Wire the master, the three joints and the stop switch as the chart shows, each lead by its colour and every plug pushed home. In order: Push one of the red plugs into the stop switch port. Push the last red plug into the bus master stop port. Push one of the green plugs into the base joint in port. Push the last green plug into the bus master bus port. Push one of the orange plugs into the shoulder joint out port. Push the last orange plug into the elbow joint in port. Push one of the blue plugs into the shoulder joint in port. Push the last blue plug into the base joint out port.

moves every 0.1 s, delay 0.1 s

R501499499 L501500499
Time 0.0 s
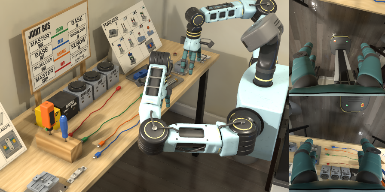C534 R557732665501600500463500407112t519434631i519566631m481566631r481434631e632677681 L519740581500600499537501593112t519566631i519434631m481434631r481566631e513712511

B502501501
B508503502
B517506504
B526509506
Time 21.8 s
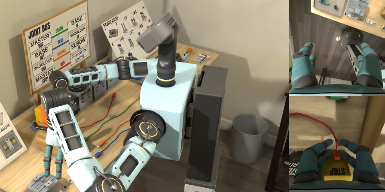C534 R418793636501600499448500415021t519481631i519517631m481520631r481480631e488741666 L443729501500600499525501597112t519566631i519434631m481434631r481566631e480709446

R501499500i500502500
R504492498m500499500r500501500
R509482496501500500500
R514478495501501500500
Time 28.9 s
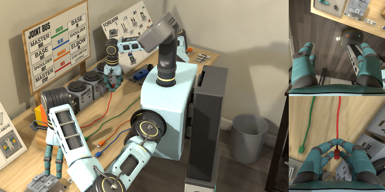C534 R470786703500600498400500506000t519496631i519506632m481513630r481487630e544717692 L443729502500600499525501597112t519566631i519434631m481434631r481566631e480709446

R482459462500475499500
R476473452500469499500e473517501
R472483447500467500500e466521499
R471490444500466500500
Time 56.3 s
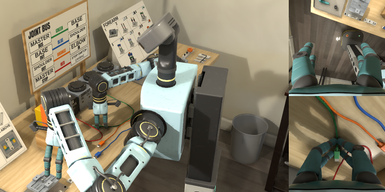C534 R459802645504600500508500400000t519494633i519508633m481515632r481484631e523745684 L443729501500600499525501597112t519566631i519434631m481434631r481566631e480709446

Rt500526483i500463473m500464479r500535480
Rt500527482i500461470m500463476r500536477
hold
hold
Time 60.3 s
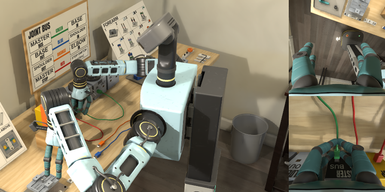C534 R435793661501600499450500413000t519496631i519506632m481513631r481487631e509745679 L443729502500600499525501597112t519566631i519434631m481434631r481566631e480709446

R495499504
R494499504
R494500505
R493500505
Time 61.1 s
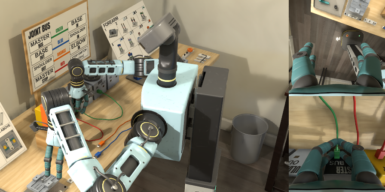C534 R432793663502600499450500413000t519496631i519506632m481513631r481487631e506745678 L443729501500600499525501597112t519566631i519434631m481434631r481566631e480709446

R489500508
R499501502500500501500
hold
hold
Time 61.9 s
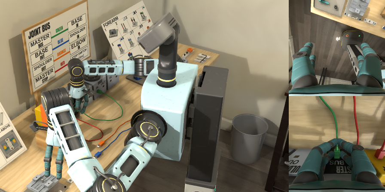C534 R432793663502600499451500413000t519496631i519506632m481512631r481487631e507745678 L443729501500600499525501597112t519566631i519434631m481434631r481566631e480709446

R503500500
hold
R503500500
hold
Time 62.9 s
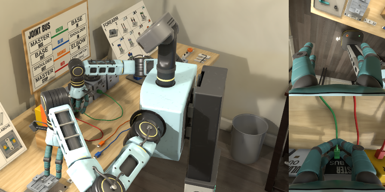C534 R433793663501600499451500413000t519494630i519506630m481514631r481486630e508745678 L443729502500600499525501597112t519566631i519434631m481434631r481566631e480709446

Rt500481501i500519500m500510500r500490500
Rt500489501i500515501m500509500r500491501
Rt500496501i500506501m500504501r500496501
Ri500501501r500499501
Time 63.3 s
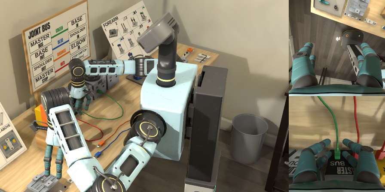C534 R433793663501600499450500413029t519477631i519523630m481523631r481478631e508745678 L443729502500600499525501597112t519566631i519434631m481434631r481566631e480709446

R502494499501501500500m500499500r500501500
R506485497501502501500i500499500
R510478494
R513478491
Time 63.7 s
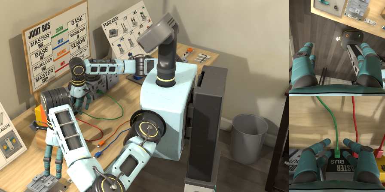C534 R434790662501600500449500414029t519478631i519523631m481522631r481478631e508745679 L443729502500600499525501597112t519566631i519434631m481434631r481566631e480709446

R517482486500494500500
R520486479500484499500
R522490474500475499500
R523492471500469499500
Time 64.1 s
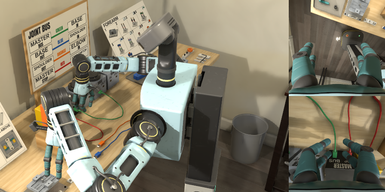C534 R440784655500600501462501407028t519478631i519522631m481522631r481478631e511743681 L443729502500600499525501597112t519566631i519434631m481434631r481566631e480709446

R523494469500466499500
R522495469500465499500
R522498469499465499500t500503499i500496499m500497499r500503499
R521500470499465499500t500509497i500487496m500488496r500513496
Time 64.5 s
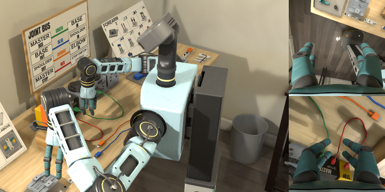C534 R446782645500600502497502400028t519478631i519522631m481522631r481478631e512743682 L443729502500600499525501597112t519566631i519434631m481434631r481566631e480709446

R521502470499465499500t500504499i500495499m500495499r500505499
R522504470500465499500t500509497i500486496m500486496r500514496
R522505470500465499500t500500501i500500501m500501501r500500501
R522506470500465500500t500497501i500505502m500505502r500495502
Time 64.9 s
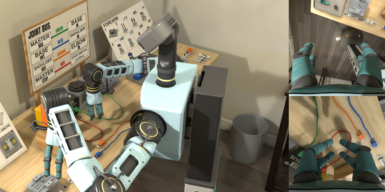C534 R453783634501600502539501408010t519486629i519512628m481512628r481488628e512744681 L443729502500600499525501597112t519566631i519434631m481434631r481566631e480709446

R522507470499465500500t500494502m500508503
R521507470499466499500
R519507473499469499500
R516505478500475499500
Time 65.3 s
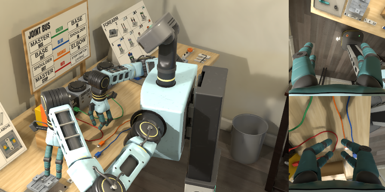C534 R461786622500600502576501436021t519481631i519518631m481519631r481482631e510746679 L443729502500600499525501597112t519566631i519434631m481434631r481566631e480709446

R511503485500483500500
R506501493500491500500
hold
hold
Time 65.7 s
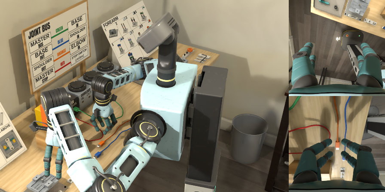C534 R463786618500600502586501448022t519481631i519519631m481519631r481481631e509747678 L443729501500600499525501597112t519566631i519434631m481434631r481566631e480709446

hold
R501509500500501500500
R501518500500502499500
R502527500501502499500
R502531499501502499500
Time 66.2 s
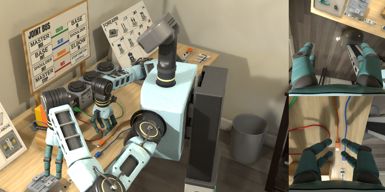C534 R463789618501600502585500447022t519481631i519519631m481519631r481481631e510748678 L443729501500600499525501597112t519566631i519434631m481434631r481566631e480709446

R502530499501502499500
R502527499501502499500
R502518500501502500500
Rt500504500i500496500m500496500r500504500
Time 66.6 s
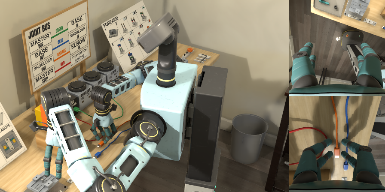C534 R464800617503600503584499445022t519481631i519519631m481519631r481481631e511751676 L443729501500600499525501597112t519566631i519434631m481434631r481566631e480709446

R502503500
R501501500t500504500i500495500m500495500r500504500
Rt500504500i500495500m500495500r500504500
Rt500504500i500496500r500504500
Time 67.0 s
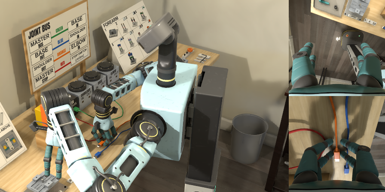C534 R464802617502600503583500444015t519484631i519515631m481516631r481484631e511752676 L443729501500600499525501597112t519566631i519434631m481434631r481566631e480709446

Rt500504500i500495500m500501500r500499500
Rt500504500i500495500m500501500r500499500
Rt500504500
Rt500504500i500495500
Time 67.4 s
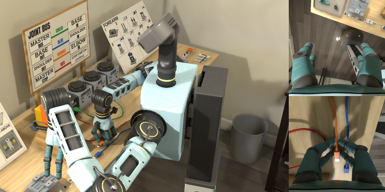C534 R464802617502600503583500444004t519490631i519509631m481515631r481485631e511752676 L443729502500600499525501597112t519566631i519434631m481434631r481566631e480709446

Rt500504500i500495500
Rt500504500i500495500
Rt500505500i500494500
Rt500506499i500493499
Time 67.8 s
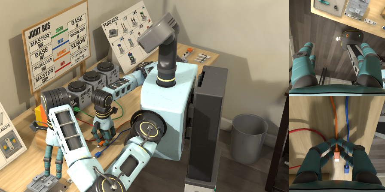C534 R464802617502600503583500444000t519492632i519507632m481515631r481485631e511752676 L443729501500600499525501597112t519566631i519434631m481434631r481566631e480709446

Rt500507499
Rt500507497i500490496m500493498r500507498
Rt500517491i500476486m500478490r500522490
Rt500525484i500464474m500466481r500533481
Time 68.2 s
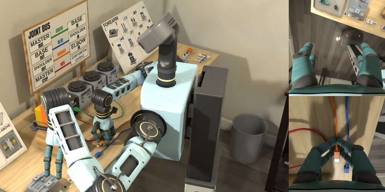C534 R464802617502600504583500444000t519493633i519507633m481514631r481485631e511752676 L443729501500600499525501597112t519566631i519434631m481434631r481566631e480709446

Rt500527482i500461470m500464477r500535478
R501501501
Rm500466478
hold
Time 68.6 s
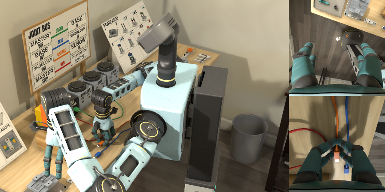C534 R464802617502600503583500444000t519495631i519505632m481512630r481487630e511752676 L443729501500600499525501597112t519566631i519434631m481434631r481566631e480709446

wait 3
R501499501
R500491502500502500500
R500479504499505501500
R499462506499509501500
R498450509499512501500t499525484e493480510
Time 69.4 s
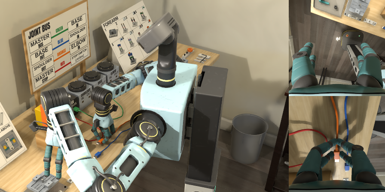C534 R463796618502600503580500440000t519495631i519505632m481512630r481487630e511750677 L443729502500600499525501597112t519566631i519434631m481434631r481566631e480709446

R498443511499515501500e489467514
R497441515499517501500e491457518
R497449523499522500500e501456520
R497460533499527500500
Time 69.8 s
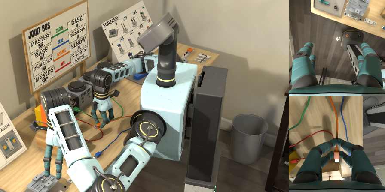C534 R462779622500600502569501428000t519495631i519505632m481512630r481487630e509741681 L443729501500600499525501597112t519566631i519434631m481434631r481566631e480709446

R497477543499531500500
R497490549499533500500
R497499552500533500500
R497503553500534499500
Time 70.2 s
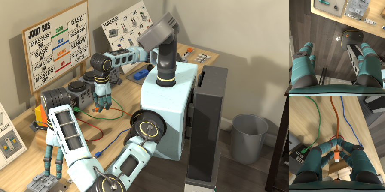C534 R461771638501600500538500408000t519495631i519505632m481512630r481487630e516731688 L443729502500600499525501597112t519566631i519434631m481434631r481566631e480709446

R496504552500533500500t500525484
R496505552501533500500
R496504553501533500500
R496504553501533500500
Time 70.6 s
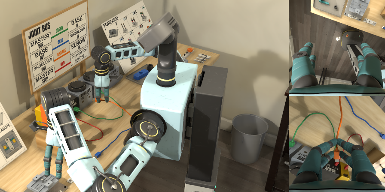C534 R460773659501600499493499400000t519495631i519505632m481512630r481487630e529725691 L443729502500600499525501597112t519566631i519434631m481434631r481566631e480709446

R496507553501533500500
R495510551501531500500
R495519543501526500500
R494527533501519500500
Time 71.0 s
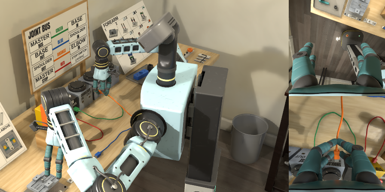C534 R459775675501600499460500408000t519495631i519505632m481512630r481487630e533723692 L443729502500600499525501597112t519566631i519434631m481434631r481566631e480709446

R494534520501511501500
R494536511501505501500
R495533504
R496528502
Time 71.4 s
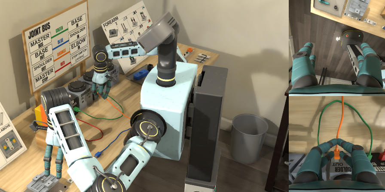C534 R457788683501600499448500415000t519495631i519505632m481512630r481487630e532726691 L443729502500600499525501597112t519566631i519434631m481434631r481566631e480709446

R498517500
hold
R501502499
R501500499
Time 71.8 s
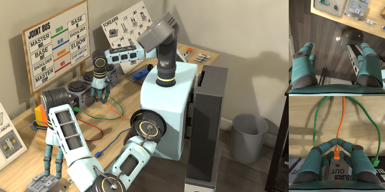C534 R456793683501600499448500415000t519495631i519505632m481512630r481487630e532728691 L443729502500600499525501597112t519566631i519434631m481434631r481566631e480709446

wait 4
R500499499
hold
hold
hold
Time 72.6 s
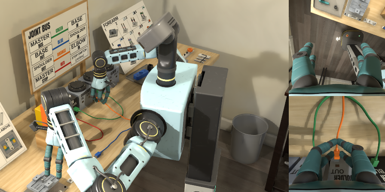C534 R456793683501600500448500414000t519495631i519505632m481512630r481487630e532728691 L443729502500600499525501597112t519566631i519434631m481434631r481566631e480709446

hold
R499499500
R497500502
R495500503
R495500503500499500500
R495500503
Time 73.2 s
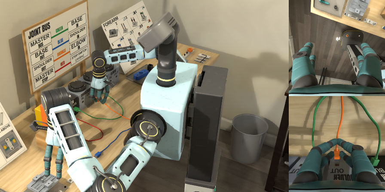C534 R454793683501600499448500414000t519495631i519505632m481512630r481487630e530729691 L443729502500600499525501597112t519566631i519434631m481434631r481566631e480709446

R495500502
R495500502
R495499503
R495499504
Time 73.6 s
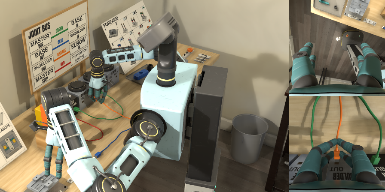C534 R452793684501600499449500414000t519495631i519505632m481512630r481487630e529730690 L443729502500600499525501597112t519566631i519434631m481434631r481566631e480709446

R495499503
R495500503
R496500503
R496500504
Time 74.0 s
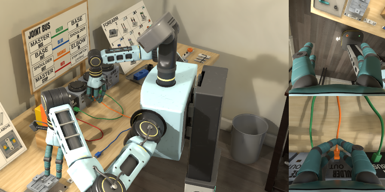C534 R450793686501600499449500414000t519495631i519505632m481512630r481487630e527731690 L443729502500600499525501597112t519566631i519434631m481434631r481566631e480709446

R495499504
R494499504
R494499504
R493499505
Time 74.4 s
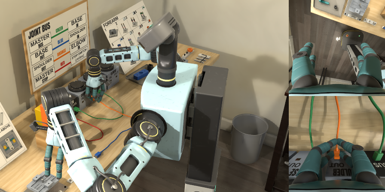C534 R449793687501600499449500414000t519495631i519505632m481512630r481487630e525731689 L443729502500600499525501597112t519566631i519434631m481434631r481566631e480709446

R492500505
R492500505
R492500506
R490500507
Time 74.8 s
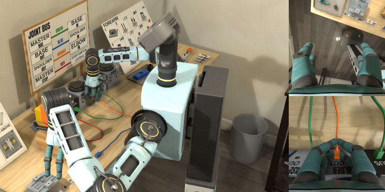C534 R448793687502600499449500414000t519496631i519505632m481512630r481487630e523732689 L444729501500600499525501597112t519566631i519434631m481434631r481566631e480709446

R488500508
R499501501
R500501500500500501500
hold
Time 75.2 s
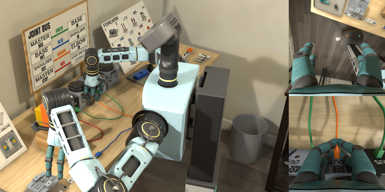C534 R448793688501600499449500414000t519496631i519505632m481512630r481487630e523732689 L444729501500600499525501597112t519566631i519434631m481434631r481566631e480709446

R499501501500500500500
hold
hold
R501500500
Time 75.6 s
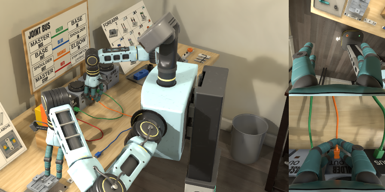C534 R448793688502600499449500414000t519496631i519505632m481512630r481487630e523732689 L443729501500600499525501597112t519566631i519434631m481434631r481566631e480709446

R503500499
R503500498
R503500498
hold
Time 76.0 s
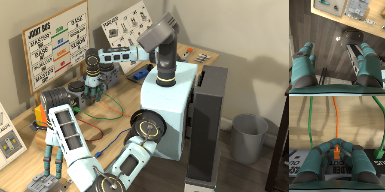C534 R448793687501600499449500414000t519496631i519505632m481512630r481487630e524732689 L443729502500600499525501597112t519566631i519434631m481434631r481566631e480709446

hold
R501499499
hold
hold
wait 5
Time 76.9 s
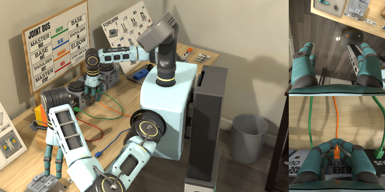C534 R448793687501600499449500414000t519496631i519505632m481512630r481487630e524732689 L443729502500600499525501597112t519566631i519434631m481434631r481566631e480709446

hold
Rt499520488i500468477m500470482r500530482
Rt499505495i500487490m500486492r500515492
Rt499488499i500510498m500504499r500497499
Rt500484500i500517499m500509500r500492500
Rt500481501i500519500m500511501r500491501
R501499500t500490501i500514501r500492501
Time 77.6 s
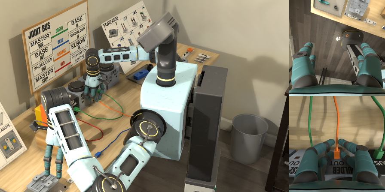C534 R448793687502600499449500414014t519484630i519514630m481517630r481482630e524732689 L443729502500600499525501597112t519566631i519434631m481434631r481566631e480709446

Ri500505501m500504501r500496501
Rr500499500
R503494498t500501500m500499500
R507484496500501501500i500499500r500501500
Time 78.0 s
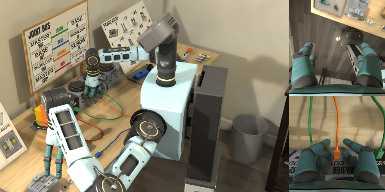C534 R448793687502600499449500414029t518477631i519523631m481523631r481477631e524732689 L443729502500600499525501597112t519566631i519434631m481434631r481566631e480709446

R512477494
R516477493500502500500
R524481496500506500500
R535484501500514500500i500498500m500499500r500501500
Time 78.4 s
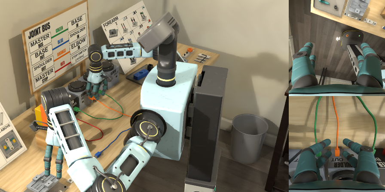C534 R453785685501600500447500416028t518478631i519522631m481522631r481478631e530727691 L443729502500600499525501597112t519566631i519434631m481434631r481566631e480709446

R547487508500522500500t500502500i500495499m500495499r500504499
R556490514499529499500t500510497i500483494m500484495r500516495
R561494517499533499500t500503499i500493498m500494498r500506498
R563498518499535499500t500510497i500484494m500484494r500516494
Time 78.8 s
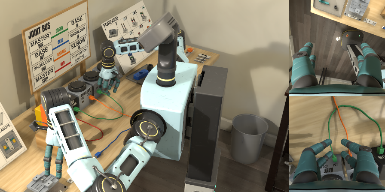C534 R471782689500600500423500436011t518484629i519512628m481513629r481487628e547714691 L443729502500600499525501597112t519566631i519434631m481434631r481566631e480709446

R564502517499535499500t500497502i500507503m500506503r500494503
R565504517499535499500m500507503r500493503e544453479
R565505517500535499500i500511504
R564506517500535500500
